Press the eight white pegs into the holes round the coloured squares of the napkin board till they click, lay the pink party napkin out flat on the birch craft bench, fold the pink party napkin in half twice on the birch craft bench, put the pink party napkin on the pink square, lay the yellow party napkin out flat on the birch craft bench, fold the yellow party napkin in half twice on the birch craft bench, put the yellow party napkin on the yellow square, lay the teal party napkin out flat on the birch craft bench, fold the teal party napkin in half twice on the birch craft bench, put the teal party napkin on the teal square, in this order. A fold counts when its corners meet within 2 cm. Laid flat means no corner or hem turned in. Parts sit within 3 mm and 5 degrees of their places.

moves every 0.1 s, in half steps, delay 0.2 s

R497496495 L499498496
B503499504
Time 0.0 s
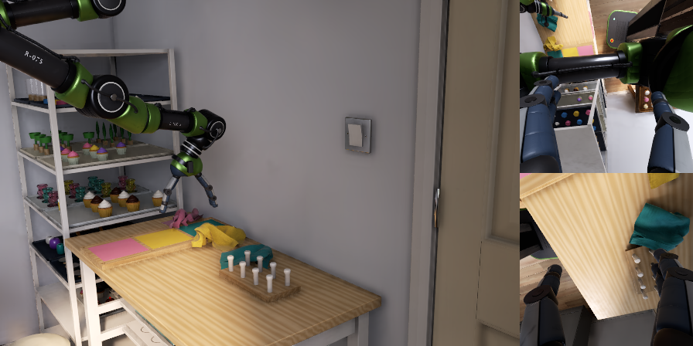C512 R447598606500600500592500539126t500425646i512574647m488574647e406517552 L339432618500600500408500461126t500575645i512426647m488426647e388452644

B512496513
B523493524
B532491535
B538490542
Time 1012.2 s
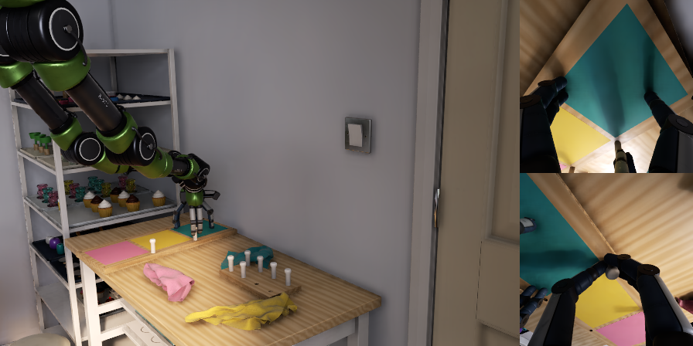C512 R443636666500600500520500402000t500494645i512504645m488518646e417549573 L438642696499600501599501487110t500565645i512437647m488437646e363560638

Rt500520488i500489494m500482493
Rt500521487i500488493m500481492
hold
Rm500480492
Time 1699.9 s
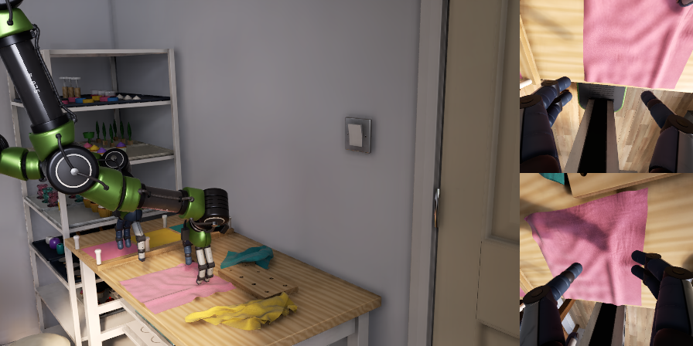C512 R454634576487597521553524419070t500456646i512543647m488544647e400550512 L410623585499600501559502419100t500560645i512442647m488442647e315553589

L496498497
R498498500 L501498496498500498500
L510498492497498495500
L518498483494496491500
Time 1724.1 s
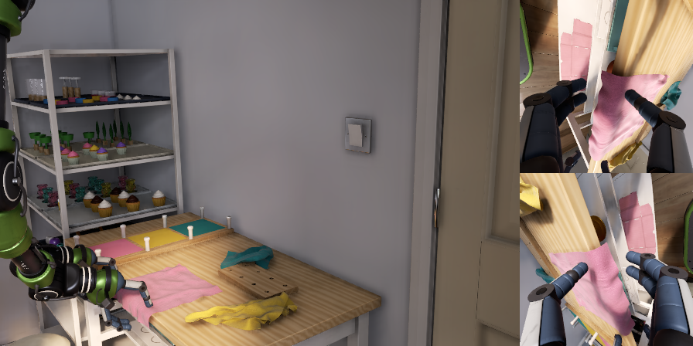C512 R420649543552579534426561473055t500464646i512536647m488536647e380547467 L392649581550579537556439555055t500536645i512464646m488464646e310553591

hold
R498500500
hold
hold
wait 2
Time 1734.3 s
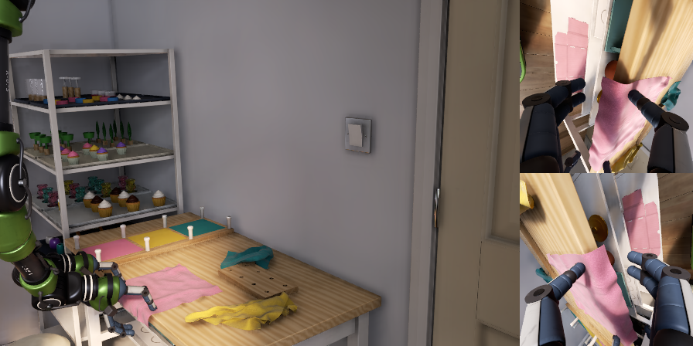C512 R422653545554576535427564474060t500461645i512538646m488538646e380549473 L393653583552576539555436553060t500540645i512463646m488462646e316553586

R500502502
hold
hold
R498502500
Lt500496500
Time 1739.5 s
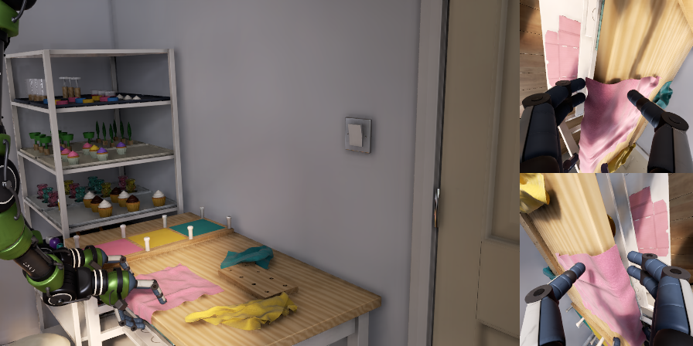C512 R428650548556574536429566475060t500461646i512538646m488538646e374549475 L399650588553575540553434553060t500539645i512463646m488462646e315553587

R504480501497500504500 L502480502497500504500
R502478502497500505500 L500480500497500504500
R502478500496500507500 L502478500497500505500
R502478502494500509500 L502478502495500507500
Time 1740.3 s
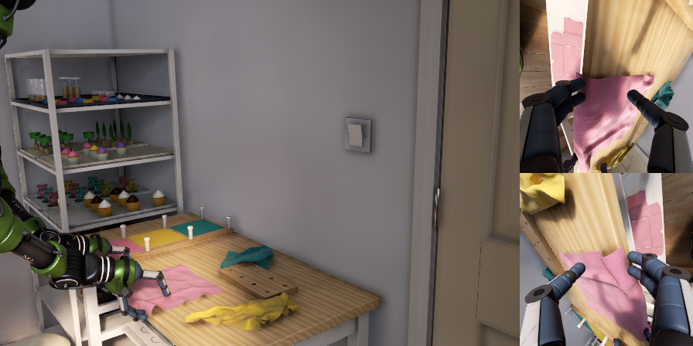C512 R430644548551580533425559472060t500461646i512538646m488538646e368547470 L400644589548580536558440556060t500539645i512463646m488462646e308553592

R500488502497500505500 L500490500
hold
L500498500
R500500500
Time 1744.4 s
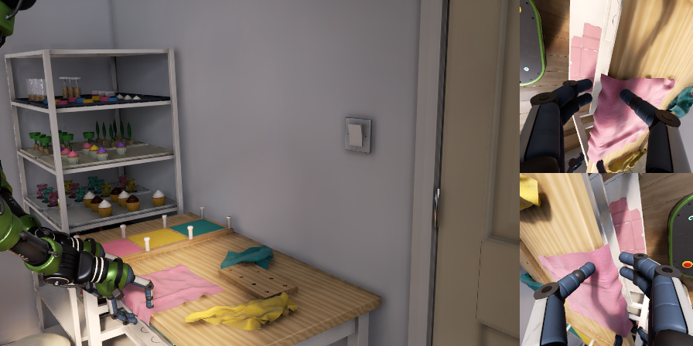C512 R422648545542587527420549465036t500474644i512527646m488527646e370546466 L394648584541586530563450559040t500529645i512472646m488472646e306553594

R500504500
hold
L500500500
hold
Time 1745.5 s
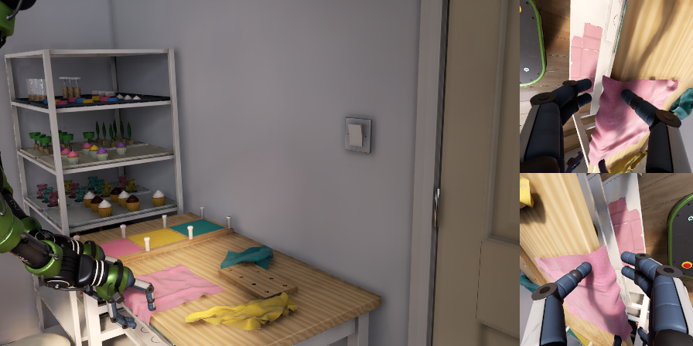C512 R422650544542587527420549465042t500470645i512529646m488529647e370547467 L394650584541586530563450559041t500530645i512471646m488471646e307553593

hold
hold
hold
hold
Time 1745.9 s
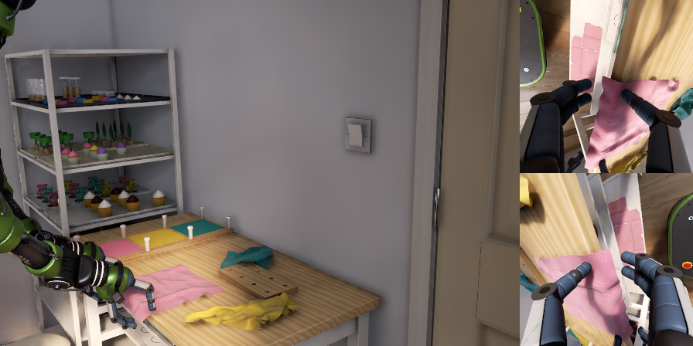C512 R422650545542587527420549465042t500470645i512529646m488529647e370547467 L394650583541586530563450559041t500530645i512471646m488471646e307553593

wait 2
R498502500
L500502500
hold
L500502500
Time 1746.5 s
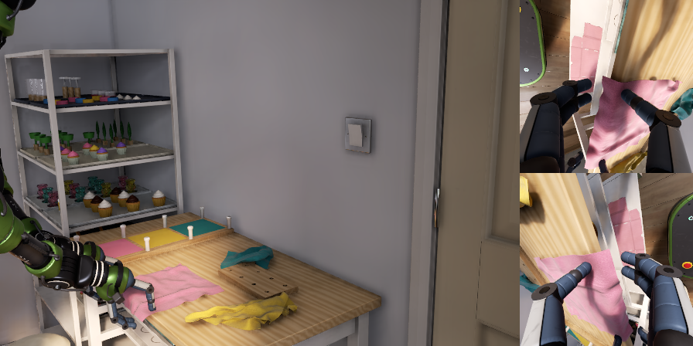C512 R422650545542587527420549465042t500470645i512529646m488529647e371547467 L394650583541586530563450559041t500530645i512471646m488471646e308553593

hold
L500502500
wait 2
Rt500501500 L500502502500500502500
R504502503 L502502502
R507502505 L505502505t500499500
R511502508498500502500 L511502508498500502500
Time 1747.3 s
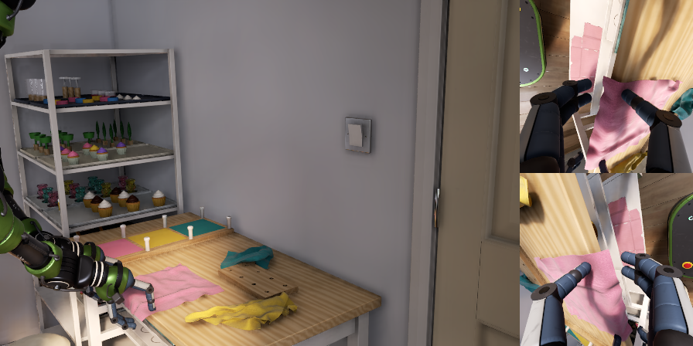C512 R422650544542587527420549465043t500469645i512529646m488529647e371547467 L394650583541586530563450559042t500531645i512471646m488471646e308553592

R513502509t500501500 L514502511
R515502509 L516502513497500504500
R516502509 L516502513497500504500
R516500511497500504500 L514502513495500505500
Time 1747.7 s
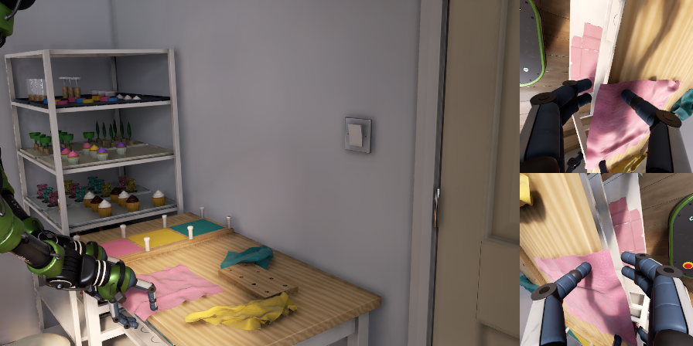C512 R424650545542587526420549465042t500470645i512529646m488529647e369547469 L395650584540587530563450560041t500530645i512471646m488471646e308553592

R514500511496500507500t500501501 L512502513495500505500
R512502511494500509500 L510502510494500509500
R511502508494500511500 L508502510494500509500
R511502508494500511500 L508502510492500511500t500499501
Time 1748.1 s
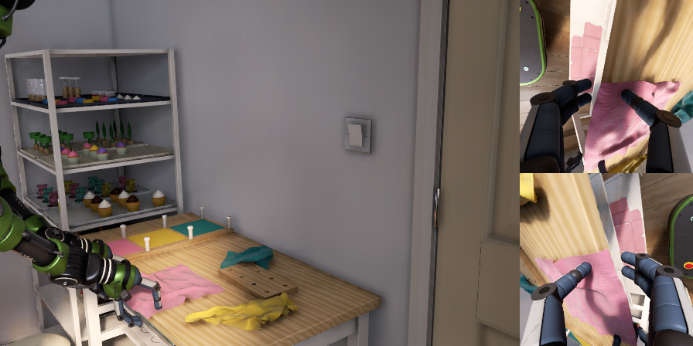C512 R426650547541588525420548464042t500470645i512529646m488529647e367548471 L398650586538588528564453561041t500530645i512471646m488471646e308553592

R511502508494500511500 L510504510492500511500
R513502509491500513500 L510504510491500513500
R511504508491500513500t500501500 L510504510491500513500
R509504506494500511500 L509506508492500511500
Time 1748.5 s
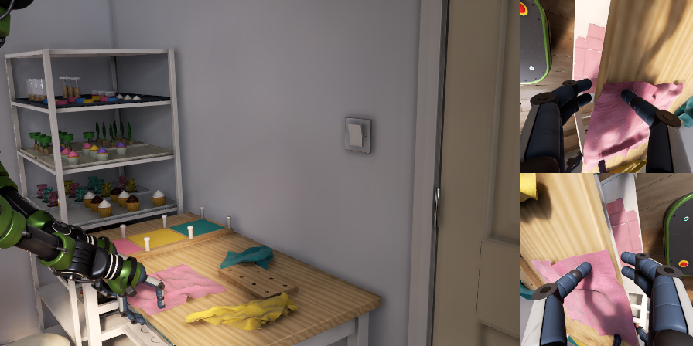C512 R427650548536590523417542463042t500470646i512529646m488529647e365548473 L399650587534591525566458562041t500530646i512471646m488471646e308553591

R507506505496500509500 L507506507
L503508505495500505500
L501508504
R504508503 Lt500501500
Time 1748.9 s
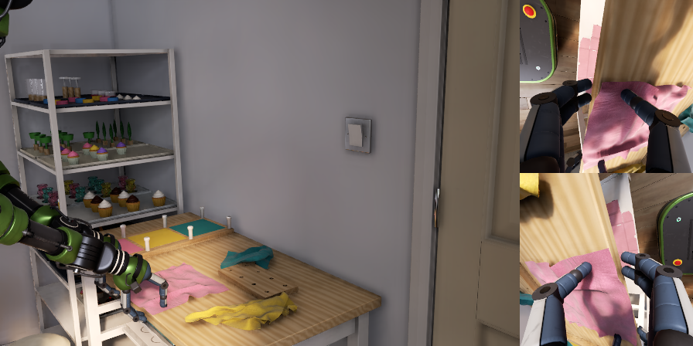C512 R429649549532593520415537462041t500470645i512529646m488529647e364548474 L400649588530593522568463564041t500530646i512471646m488471646e308553591

hold
hold
R502508500t500501500i500499500m500499500 Lt500500501
R498506498500500500500t500505500i500495500m500495500 L494506501502500500500t500496500i500504500m500505500
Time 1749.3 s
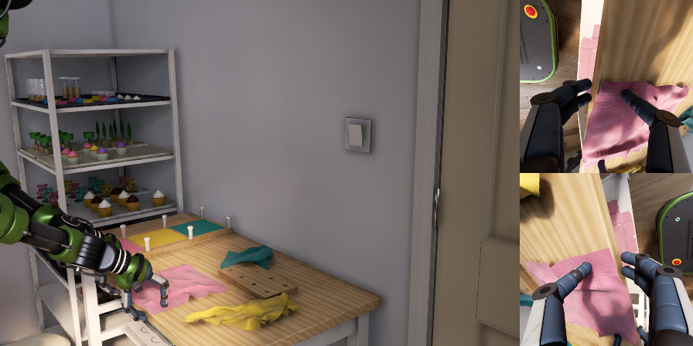C512 R429649549531593519415536462041t500471645i512529646m488529647e364548475 L401649588529593521568464564041t500530645i512471646m488471646e307553591

R495504495503500496500 L490506500505500497500
R495504493t500500501i500499500m500499500 L490506500t500495500i500504500
Rt500510498i500495499m500493499 L492504500t500495499
R497504495500500500500t500512497i500493498m500492498 Lt500489497i500506498m500506498
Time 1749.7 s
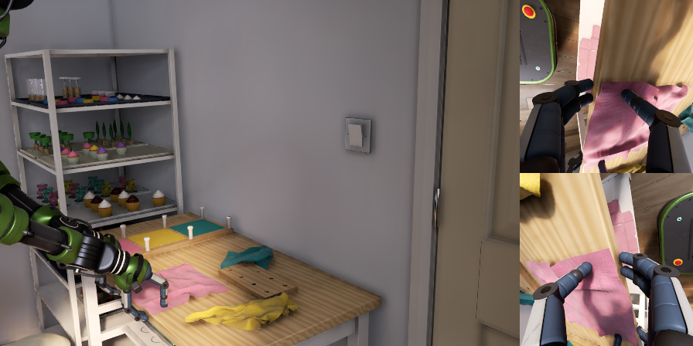C512 R429649549532592520415538462038t500471646i512525646m488527647e364548474 L400649588530593523568462563038t500530646i512474646m488475646e307553591

Lt500490498i500504499m500505499
R498504498t500505499i500498500m500496499 Li500504499
Rt500504500m500496500 Lt500496500i500500501m500502500
Lt500496500i500500501m500503500
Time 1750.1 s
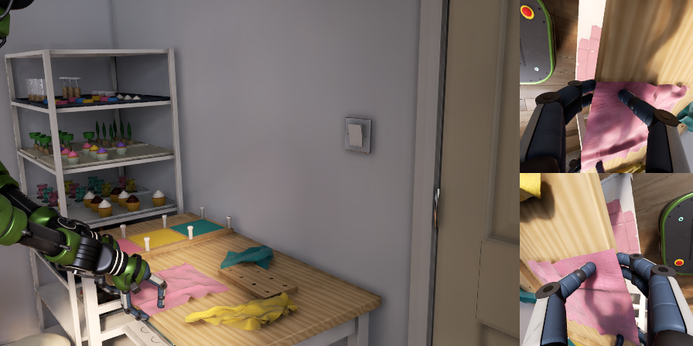C512 R428649549533592521416539462027t500477644i512520645m488524646e364548473 L399649588531592524568461563029t500525644i512479645m488477646e307553592

Ri500499500m500496499 Li500501500
R499508496500500498500m500495499 L496506499500500498500
R495508493505500493500t500504499 L493506496506500491500t500495499m500504499
R492508490509502487500i500499500 L489506494509500485500
R490508490511500484500 L489506492511500484500i500501500
R489506492509500485500i500499500 L491504492509500485500t500495499i500502500m500503499
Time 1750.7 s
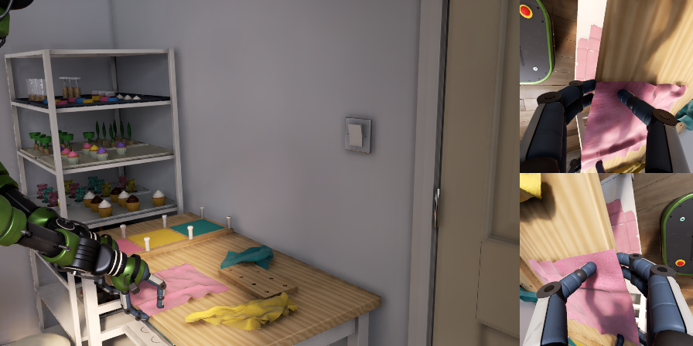C512 R428649548535591522417541463027t500477645i512520646m488523646e364548473 L399649588533591525567459562028t500524645i512480645m488478646e307553592

R493504495t500504499i500499500m500498499 Lt500495499i500503500
Rt500505499i500498500m500498499 Lt500494499i500503500m500503500
Rt500506499i500498500m500497500 Lt500494499i500504500m500504500
Rt500506499i500497500m500497500 Lt500494498i500504499m500504499
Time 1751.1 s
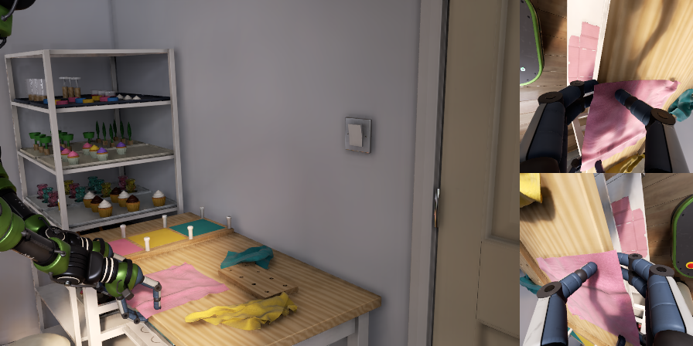C512 R427649547542587527420549465024t500478644i512519645m488519646e367548471 L398649587540587530563450560021t500520644i512481645m488482645e308553592

Rt500507498i500496499m500496499 Lt500493498i500505499m500505499
Rt500508498i500496499m500496499 Lt500496500i500502500m500503500
Rt500504500i500499500m500499500 Lt500499501i500499501m500500501
Rt500502500i500501500 Lt500499500m500501500
Rt500502500 Lt500498500i500500501m500502500
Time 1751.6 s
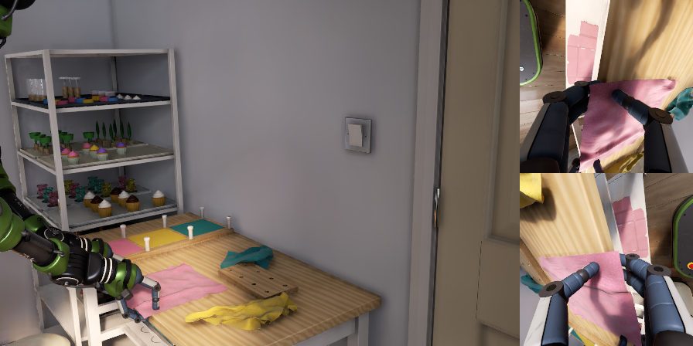C512 R427649547543586527421550466016t500482643i512514645m488516645e367547471 L398649587541586530563450559013t500516644i512486645m488485645e308553592

Rt500503500m500499500 L498504502i500501500
R498498498t500501500i500502501m500501500 L496498499t500499500i500499500m500499500
R496492497t500498501i500504501m500503501 L494492499t500503501i500495500m500496500
R495482497t500495501i500506501m500505501 L491482496t500506501i500493501m500493501
R493472496m500505501 L491474494i500494501
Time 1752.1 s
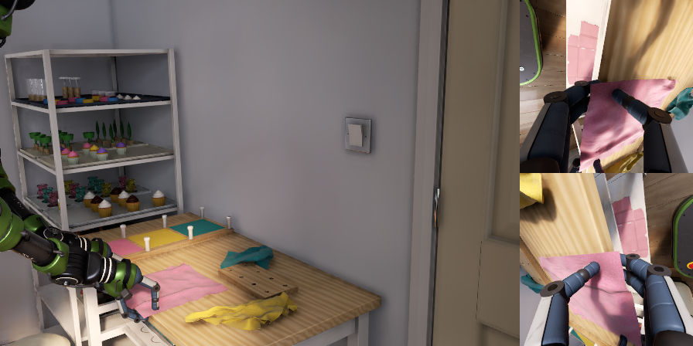C512 R427649547543586527421550465017t500482644i512516645m488517645e367547470 L398649586541586530563450560014t500517644i512485646m488485646e308553592

R491472494i500504501 L489474494t500504501
R491478494 L491480496
R495486497 L495488497
hold
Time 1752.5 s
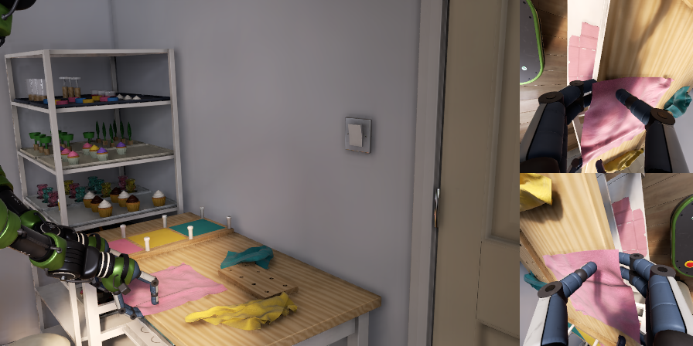C512 R426645546542587527420549465027t500478645i512521646m488521646e366546467 L396645586540587530563450560026t500522645i512479647m488479647e305553594

L500498500
hold
hold
hold
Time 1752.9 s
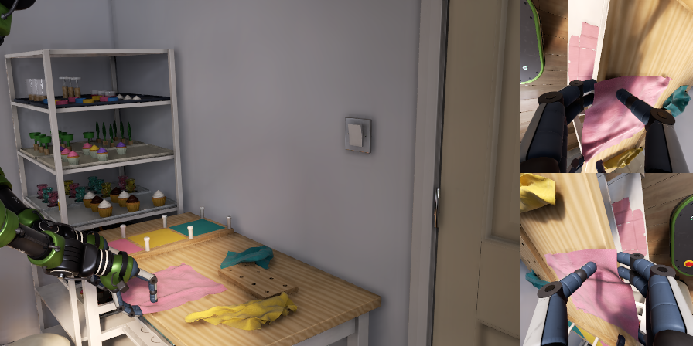C512 R425644546542587527420549465027t500477645i512522647m488522646e366545465 L396644585540587530563450560027t500523646i512479647m488479647e304553595

Rt500504500i500495500m500495500 Lt500495500i500505500m500505500
hold
Rt500504500i500495500m500495500 Lt500495500i500505500m500505500
Rt500504500i500495500m500495500 Lt500495500i500505500m500506500
Rt500504500i500495500m500495500 Lt500495500i500505500m500505500
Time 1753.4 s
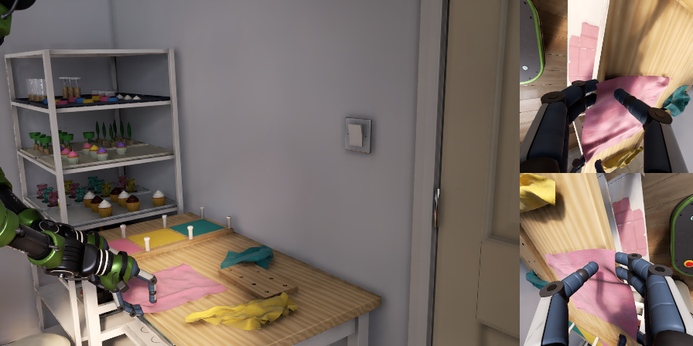C512 R425644546542587527420550465021t500480645i512518647m488518647e366545465 L396644585540587530563450560019t500519646i512483647m488482647e304553595

Rt500504500i500495500m500495500 Lt500495500i500505500m500506500
Rt500504500i500494500m500495500 Lt500495500i500505500m500506500
Rt500504500i500495500m500495500 Lt500495500i500505500m500506500
Rt500504500i500494500m500495500 Lt500495500i500505500m500506500
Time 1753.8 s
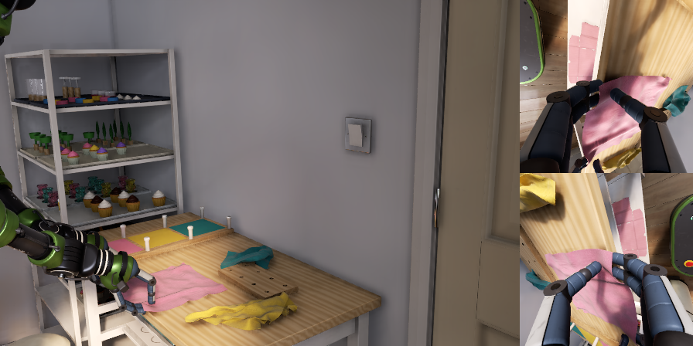C512 R425644546542587527420550465011t500485645i512513647m488513647e366545465 L396644585540587530563450560008t500513646i512488647m488488647e304553595

Rt500504500i500494500m500495500 Lt500495500i500505500m500506500
Rt500504500i500494500m500495500 Lt500495500i500506500m500506500
Rt500505500i500494500m500495500 Lt500495500i500506500m500506500
Rt500505500i500494500m500495500 Lt500494499i500506499
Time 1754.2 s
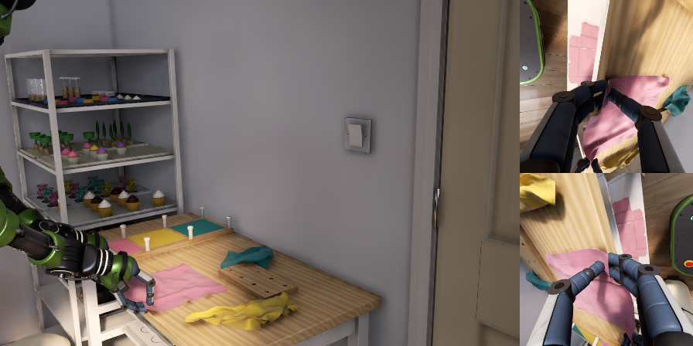C512 R425644546542587527420550465001t500489645i512507647m488507647e366545465 L396644585540587530563450560000t500508646i512493647m488494647e304553595

Rt500505500m500494500 Lt500495498i500504498m500505498
Rt500506500i500496499 Lt500491496i500507497m500509496
Rt500504499i500495498m500496499 Lt500489495i500509496m500511495
Rt500508496i500492496m500493496 Lt500489495
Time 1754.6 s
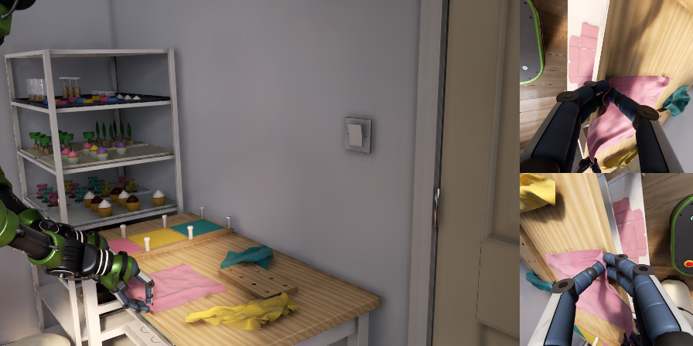C512 R425644546542587527420550465000t500492647i512504648m488504648e366545465 L396644585540587530563450560000t500507647i512495648m488495648e304553595

Rt500511494i500490495m500490495
Rt500511495
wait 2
R502492502502502502500t500513494i500489495m500489495 L502492502t500487494i500510496m500512495
R504482503501506504500 L503482505498500502500m500512494
R507470505503508507500 L506470509497500504500t500486493i500510495
R511462508503510507500 L508462510497500504500
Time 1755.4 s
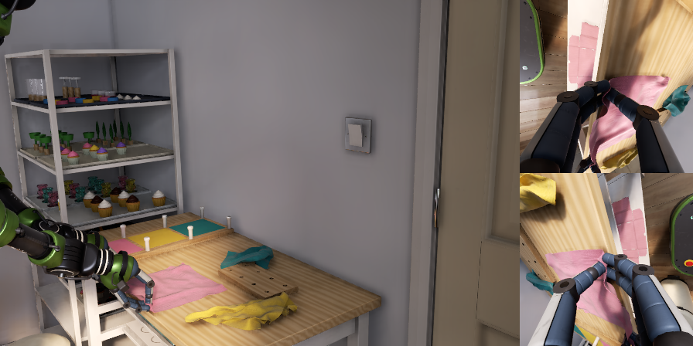C512 R425643546542587527420549466000t500493646i512503648m488503648e366545465 L396643586540587530563450560000t500507646i512496647m488496648e304553595

R514458511503510507500 L512460511497498504500
R516456511501508506500 L514460513497498505500
R518458512499504506500 L516460513497500505500
R520460514497502505500 L519460516497500505500
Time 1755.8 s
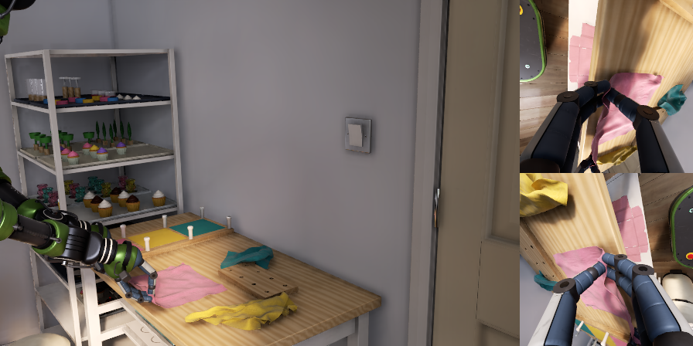C512 R427637547540588526416546471000t500493646i512503648m488503647e364545464 L398637587538588528564453561000t500506646i512496647m488496648e301552596

R523464517497500505500 L521462516495500505500
R525464519496500507500 L525464519495500505500
R527468520495500507500 L528468522495500507500
R528470522494500509500 L530472522495500507500
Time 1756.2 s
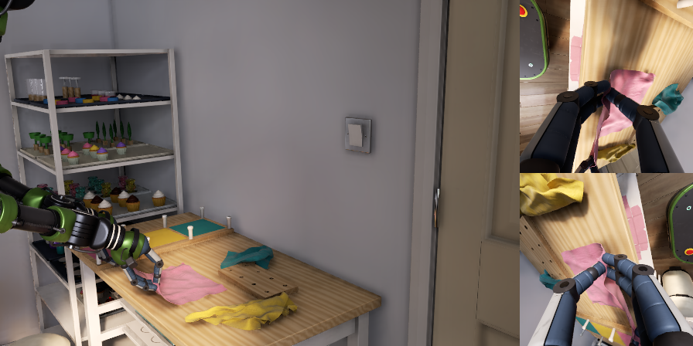C512 R431631550537590524414543472000t500493646i512502648m488503647e361544465 L401631590535590526565457562000t500506646i512496647m488496648e298552595

R530474524494500509500 L533474521495500507500
R532478525494500509500 L534476523495500507500
R534482525494500509500 L536480525494500509500
R536482525494500509500 L537484528494500509500
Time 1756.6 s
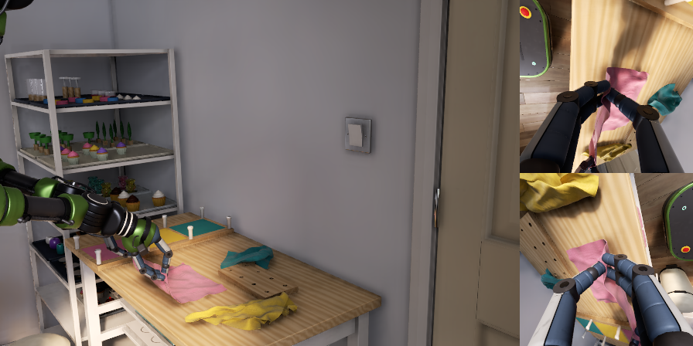C512 R436626553532592521412537470000t500493646i512502648m488503647e359546470 L406627593531592523567462564000t500506646i512497647m488496648e299552593

R538484526494500509500 L537488528494500509500
R537488528494500509500 L535490527494500509500
R538494526494500509500 L535494527494500509500
R538500526494500511500 L535498527492500509500
